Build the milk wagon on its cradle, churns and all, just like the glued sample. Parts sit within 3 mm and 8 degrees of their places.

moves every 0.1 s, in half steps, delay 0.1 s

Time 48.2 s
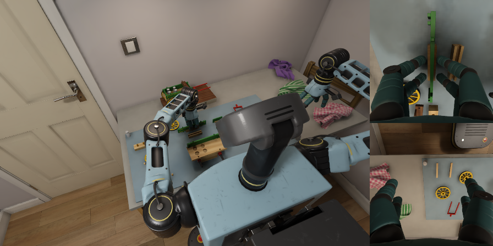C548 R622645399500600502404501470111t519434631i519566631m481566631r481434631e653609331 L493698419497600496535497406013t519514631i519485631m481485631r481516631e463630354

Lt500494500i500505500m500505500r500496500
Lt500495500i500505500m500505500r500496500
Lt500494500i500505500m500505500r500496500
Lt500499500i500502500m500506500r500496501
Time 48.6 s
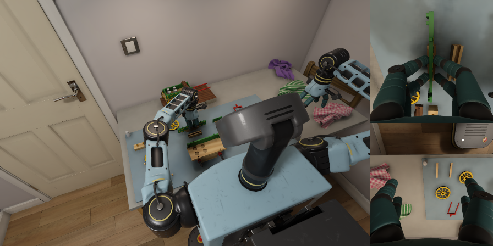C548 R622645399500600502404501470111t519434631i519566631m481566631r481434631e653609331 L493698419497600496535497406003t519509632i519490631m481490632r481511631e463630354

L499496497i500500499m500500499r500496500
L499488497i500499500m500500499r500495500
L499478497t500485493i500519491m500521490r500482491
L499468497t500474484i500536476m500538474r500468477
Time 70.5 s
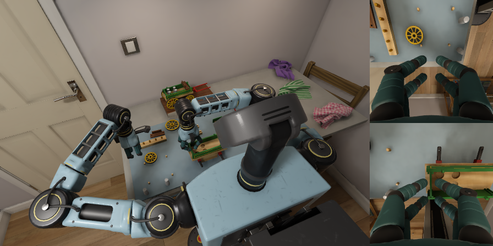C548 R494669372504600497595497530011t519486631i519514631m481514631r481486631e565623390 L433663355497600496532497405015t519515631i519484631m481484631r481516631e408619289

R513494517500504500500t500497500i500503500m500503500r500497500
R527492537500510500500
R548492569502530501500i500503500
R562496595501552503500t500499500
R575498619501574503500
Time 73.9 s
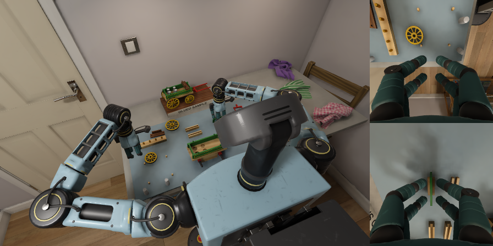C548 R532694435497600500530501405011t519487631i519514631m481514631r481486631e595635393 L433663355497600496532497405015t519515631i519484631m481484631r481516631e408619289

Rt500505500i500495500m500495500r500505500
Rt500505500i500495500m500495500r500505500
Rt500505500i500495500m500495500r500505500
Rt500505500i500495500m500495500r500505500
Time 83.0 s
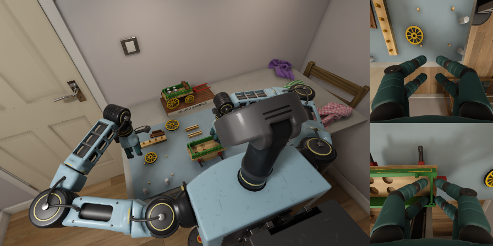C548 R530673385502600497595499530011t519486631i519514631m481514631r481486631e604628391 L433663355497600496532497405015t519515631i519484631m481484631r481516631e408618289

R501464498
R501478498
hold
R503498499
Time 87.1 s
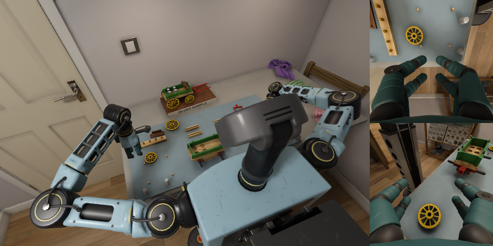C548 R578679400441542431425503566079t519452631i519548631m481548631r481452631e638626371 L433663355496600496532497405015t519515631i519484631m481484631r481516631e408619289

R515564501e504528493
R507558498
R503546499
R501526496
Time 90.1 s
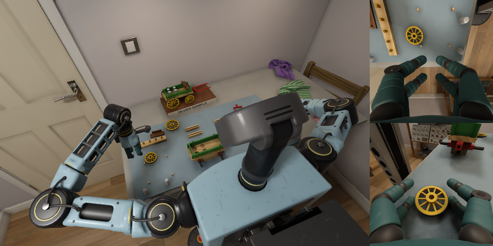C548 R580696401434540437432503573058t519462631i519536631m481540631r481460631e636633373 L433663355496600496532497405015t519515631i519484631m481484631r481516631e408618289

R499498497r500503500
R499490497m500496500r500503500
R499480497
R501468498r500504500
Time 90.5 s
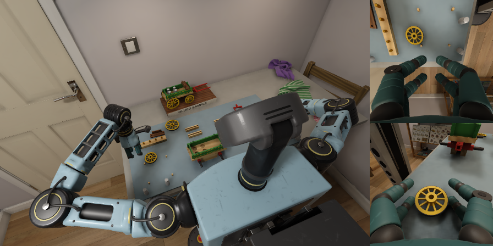C548 R580695400434540437432503573058t519462631i519537631m481539631r481460631e637632372 L433663355496600496532497405015t519515631i519484631m481484631r481516631e408618289

R501464498m500496500
R501472498
Rm500495500r500505500
R499494497
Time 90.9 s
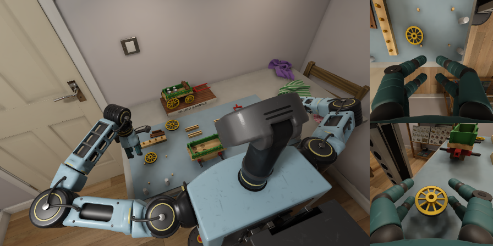C548 R580690400434540437432503573058t519462631i519537631m481539631r481461631e638631371 L433663355496600496532497405015t519515631i519484631m481484631r481516631e408618289

hold
Rr500506500
R501496498500498500500m500495500
R496482499501494498500m500494500
R489468502503484497500
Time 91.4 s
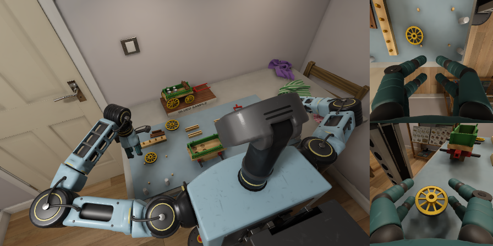C548 R580690400434540436431504573058t519462631i519537631m481539631r481461631e638631371 L433663355496600496532497405015t519515631i519484631m481484631r481516631e408618289

R470462507511464493500r500506499
R454464510517442487500
R444472510524426485500m500493499r500507499
R442480510528416486500
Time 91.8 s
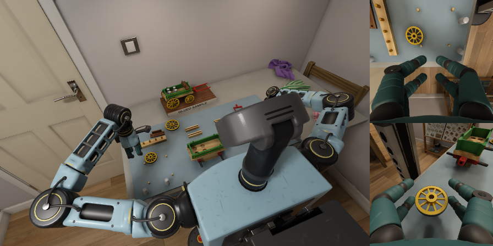C548 R573684402458549424413503550058t519463631i519537631m481539631r481462631e629628379 L433663355496600496532497405015t519515631i519484631m481484631r481516631e408618289

R442488508531412490500
R445490506532410494500
R447492505532410498500r500507500
R447494505533412503500m500492500
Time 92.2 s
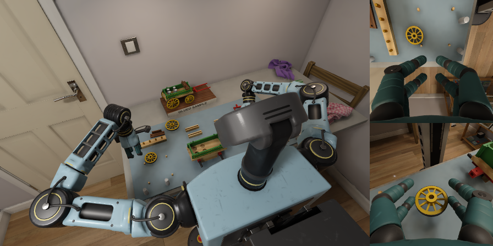C548 R563682403503565424400502498058t519463631i519537631m481539631r481461631e611623389 L433663355496600496532497405015t519515631i519484631m481484631r481516631e408618289

R447496505533412507500e417466520
R450496504532412511500r500508500
R453496503531412515500m500492499
R453496501528412518500
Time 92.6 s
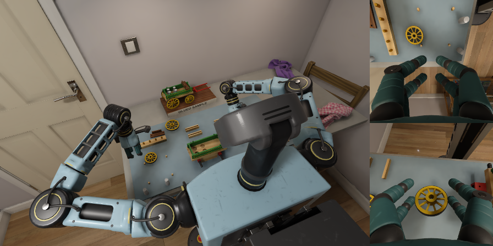C548 R554681404534579448415502448058t519463631i519537631m481538631r481461631e599618392 L433663355496600496532497405015t519515631i519484631m481484631r481516631e408619289

R455498501524412523500
R454498503521410526500r500509499
R457498502517410529500
R459498503513412530500
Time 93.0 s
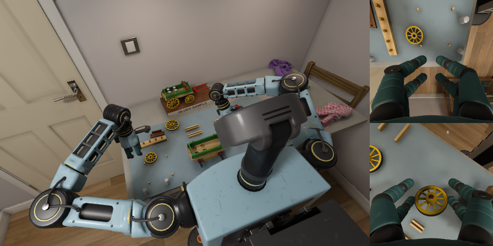C548 R546681404541589481454502411058t519463631i519537631m481538631r481462631e595614392 L433663355497600496532497405015t519515631i519484631m481484631r481516631e408619289

R459498503509412530500m500491499r500509499
R461498503505412534500
R459498503501412534500r500509499
R460496505497412533500m500491500e527496495
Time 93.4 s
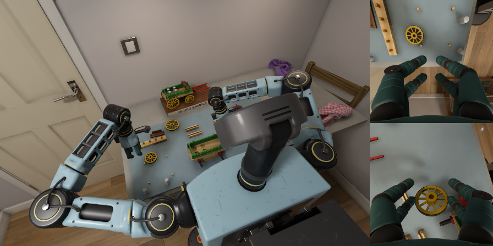C548 R540681404529596501499501400058t519463631i519537631m481538631r481462631e596613391 L433663355497600496532497405015t519515631i519484631m481484631r481516631e408619289

R458498507491412531500r500510499
R459498509487412531500
R459498509481412530500m500490499
R460498512480412527500
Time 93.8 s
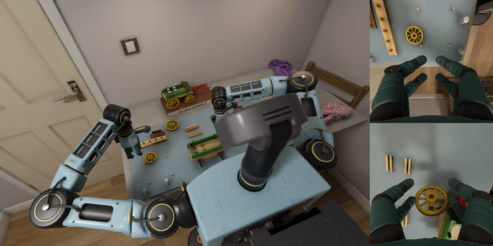C548 R532680406506600505556500417058t519463631i519537631m481539631r481462631e601614391 L433663355497600496532497405015t519515631i519484631m481484631r481516631e408619289

R460500512477412524500
R460502512474412521500
R456504512471412517500m500489499
R454506512470412513500
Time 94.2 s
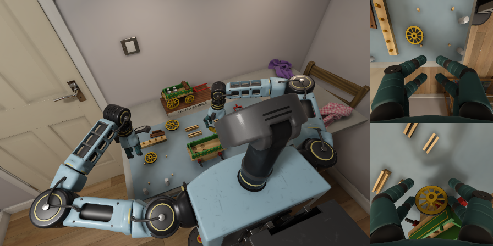C548 R526681408496600491588500452058t519463631i519537631m481538631r481462631e600618391 L433663355496600496532497405015t519515631i519484631m481484631r481516631e408619289

R452508511470412509500
R454512510469412504500r500510499
R464522507472422501500
R477536500477436500500
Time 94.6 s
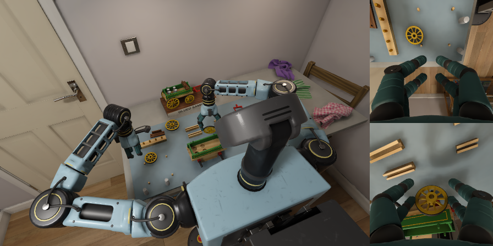C548 R518682411502596471600499503058t519463631i519537631m481538631r481462631e587624393 L433663355496600496532497405015t519515631i519484631m481484631r481516631e408619289

R489544494485456499500
R499546491494474500500m500488499r500511499
R506538489
R509528486500496500500
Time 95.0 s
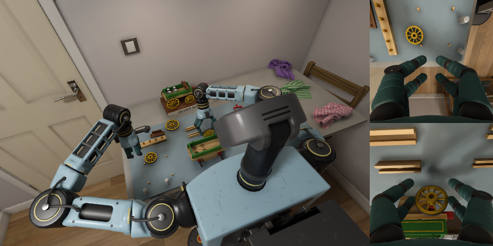C548 R516691410511593464596500529058t519463631i519537631m481538631r481462631e576630392 L433663355496600496532497405015t519515631i519484631m481484631r481516631e408619289

hold
R504506493
hold
hold
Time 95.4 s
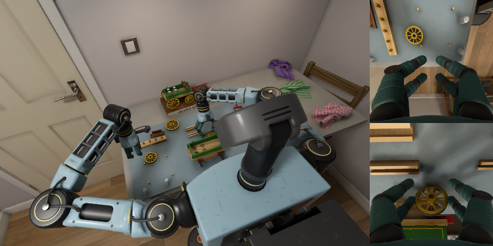C548 R516693409511593464596500529058t519463631i519537631m481538631r481462631e577631393 L433663355497600496532497405015t519515631i519484631m481484631r481516631e408619289

hold
hold
Rm500487498
R504498499
hold
R504500499r500512499
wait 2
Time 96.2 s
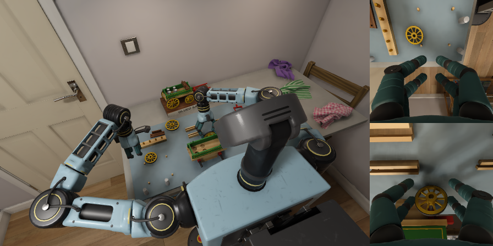C548 R517693409511593464596500529058t519463631i519537631m481538631r481462631e577631393 L433663355497600496532497405015t519515631i519484631m481484631r481516631e408619289

Rm500488499
R503496499
R503494497r500513499
R503492497
hold
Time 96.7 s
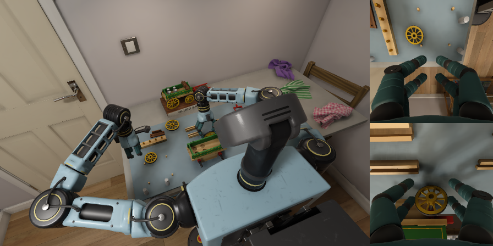C548 R517692409511593464596500529058t519463631i519537631m481538631r481462631e577630393 L433663355497600496532497405015t519515631i519484631m481484631r481516631e408619289

R504496495
R504498489r500513499
R505498487
R506500489
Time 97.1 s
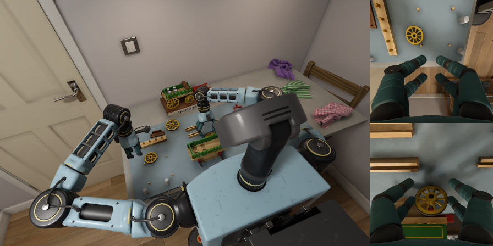C548 R517692408511593464596500529058t519463631i519537631m481538631r481462631e578630393 L433663355497600496532497405015t519515631i519484631m481484631r481516631e408619289

Rm500487499
hold
Rr500514499
R503498499
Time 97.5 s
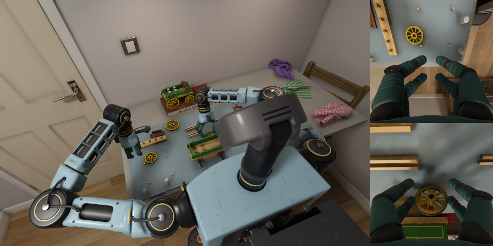C548 R517692407511593464596500529058t519463631i519537631m481538631r481462631e579630393 L433663355497600496532497405015t519515631i519484631m481484631r481516631e408619289

hold
R504498495
R507500486502502501500
R510500476
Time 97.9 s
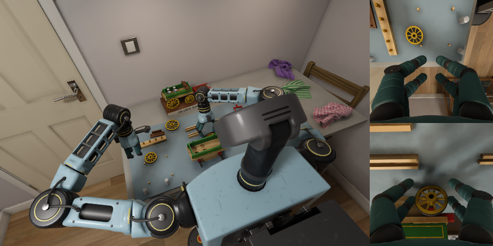C548 R517692407511593464596500529058t519463631i519537631m481538631r481462631e579630393 L433663355497600496532497405015t519515631i519484631m481484631r481516631e408619289

R514498471504502501500e522490503
R514498473r500514498
R510500476
R508500484502500501500
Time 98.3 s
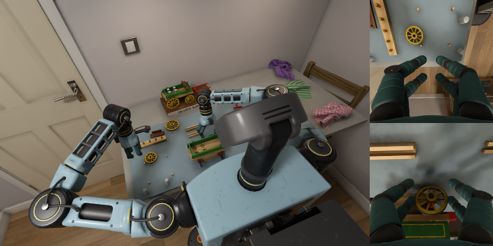C548 R519692402510593466596500528058t519463631i519537631m481538631r481462631e583629393 L433663355497600496532497405015t519515631i519484631m481484631r481516631e408618289

R506500489
R504500495r500514498
Rm500486498
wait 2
Rt500491500i500509500m500495500r500505500
Rm500497500r500504500
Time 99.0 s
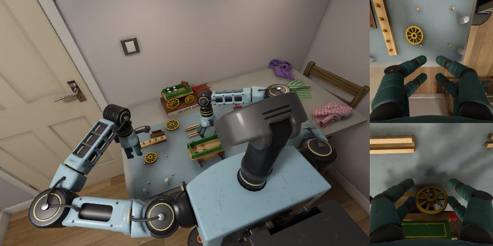C548 R519692401510594467596500528059t519462631i519537631m481538631r481462631e584628393 L433663355497600496532497405015t519515631i519484631m481484631r481516631e408618289

Rm500498500r500503500
Rm500499500r500502500
Rm500501500r500501500
Rm500502500r500499500
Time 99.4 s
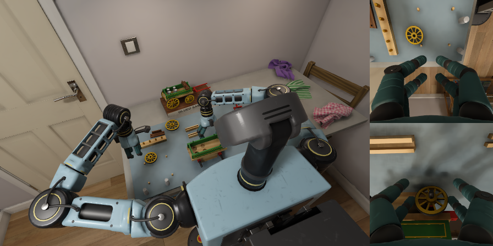C548 R519692401510594466596500528075t519454631i519546631m481539631r481461631e584628393 L433663355497600496532497405015t519515631i519484631m481484631r481516631e408618289

Rm500503500r500498500
Rm500503500r500497500
Rm500505500r500495500
R502498501r500495500
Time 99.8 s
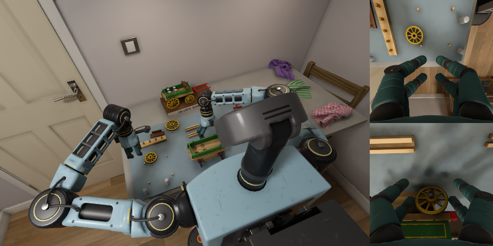C548 R519692401510594467596500528076t519454631i519546631m481542631r481459631e584628393 L433663355497600496532497405015t519515631i519484631m481484631r481516631e408618289

R501494504
R498484512
R493470521
R490448530
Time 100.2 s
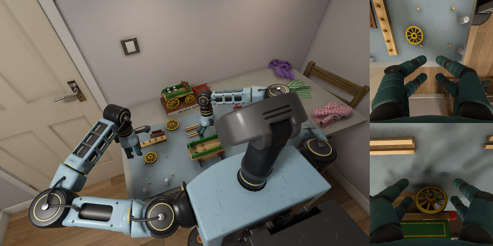C548 R519691402510594466596500528076t519454631i519546631m481545631r481455631e584628393 L433663355497600496532497405015t519515631i519484631m481484631r481516631e408618289

R489436532
R493438527
R497454516
R499474508
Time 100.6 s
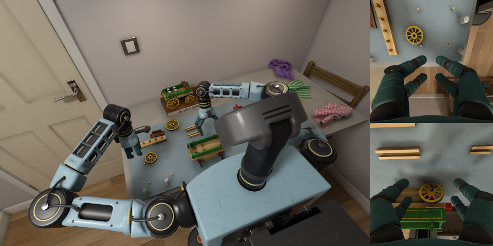C548 R517682407510594466596500528076t519454631i519546631m481545631r481455631e581625393 L433663355497600496532497405015t519515631i519484631m481484631r481516631e408618289

hold
hold
hold
R485502507506496502500t500495500i500505500m500505500r500495500
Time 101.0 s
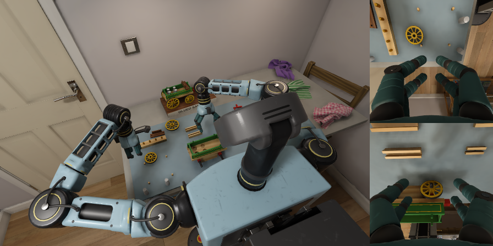C548 R517678409510594466596500528076t519454631i519546631m481545631r481455631e580623393 L433663355497600496532497405015t519515631i519484631m481484631r481516631e408618289

R465502515513490506500t500489500i500511500m500512500r500488500
R445502524531474515500
R434502526547460523500
R429504528560448533500
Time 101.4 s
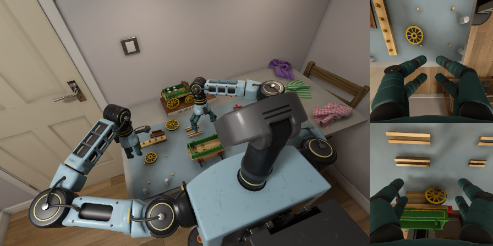C548 R510679412508597477593501537095t519444631i519555631m481555631r481445631e576623392 L433663355497600496532497405015t519515631i519484631m481484631r481516631e408618289

R427504528564444541500
R426502530563442549500
R426502532559440556500
R428504530553440561500
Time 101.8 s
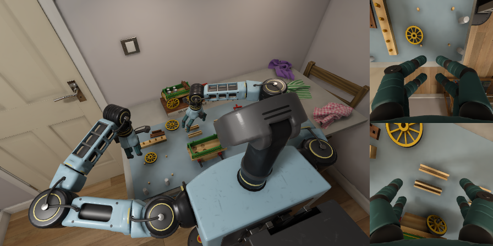C548 R497680418486598513575502566097t519443631i519556631m481557631r481443631e577621392 L433663355497600496532497405015t519515631i519484631m481484631r481516631e408618289

R430506531547440565500e559538506
R432506532542440569500e554550504
R432506532537440572500
R439508530527446569500
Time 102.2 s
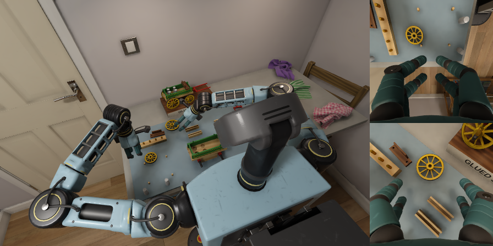C548 R482682425439576525542504591097t519443631i519557631m481557631r481443631e588629393 L433663355497600496532497405015t519515631i519484631m481484631r481516631e408619289

R448510529521454562500
R453510532517460556500
R452518536513470547500e464640464
R452528534508478539500
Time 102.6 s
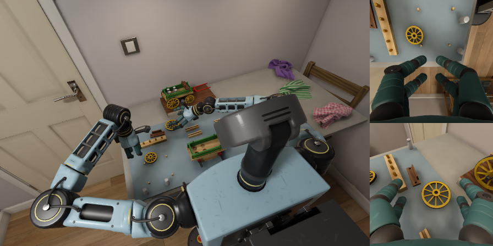C548 R472684430414550511515503599097t519443631i519557631m481557631r481443631e586646391 L433663355496600496532497405015t519515631i519484631m481484631r481516631e408619289

R469538523504486527500
R483538511
R497526503
hold
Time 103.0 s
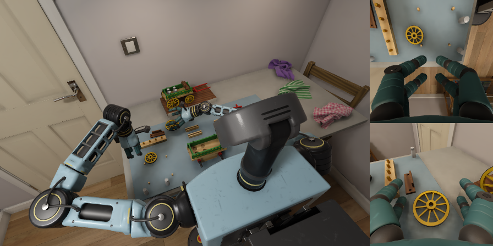C548 R467690434408540506508504600097t519443631i519557631m481557631r481443631e578659385 L433663355497600496532497405015t519515631i519484631m481484631r481516631e408619289

R503502499
R503498499500502500500
hold
hold
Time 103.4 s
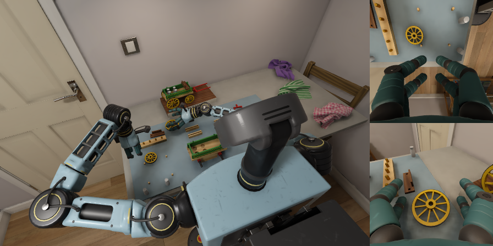C548 R467691434408540507509503600097t519443631i519557631m481557631r481443631e578659385 L433663355497600496532497405015t519515631i519484631m481484631r481516631e408619289

hold
R503512497
R501524496
R502530494
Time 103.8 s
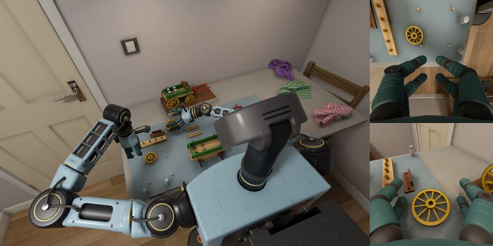C548 R467692434408540507509503600097t519443631i519557631m481557631r481443631e578660385 L433663355497600496532497405015t519515631i519484631m481484631r481516631e408619289

R502526494
R503516497
hold
hold
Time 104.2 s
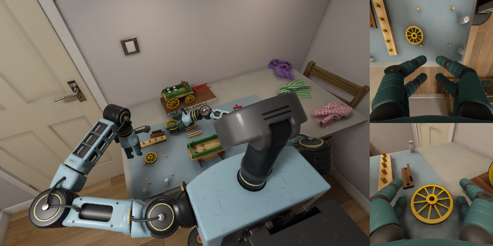C548 R467696433408540507509504600097t519443631i519557631m481557631r481443631e577662384 L433663355497600496532497405015t519515631i519484631m481484631r481516631e408619289

hold
hold
R501500498t500511500i500490500m500489500r500511500
Rt500509501i500486502m500486502r500514502
Rt500503500i500497500m500497500r500503500
